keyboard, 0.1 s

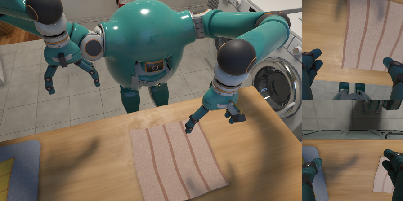R -231 453 438, 1 100 -4, 95 1 32, 116, tips 0 -67 146, 12 66 147, -12 66 147. L 171 498 330, 0 100 -1, -95 0 -32, 117, tips 0 68 146, 12 -66 147, -12 -66 147. Camera 647, 0 77 64, 100 0 0

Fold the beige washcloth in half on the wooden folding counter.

R> a1 f4 s2 k1 q1 x15 thumb 0 2 -1 index 0 -4 -1 middle 0 -4 -1 L> q1 x16 thumb 0 -3 0 index 0 5 0 middle 0 5 0
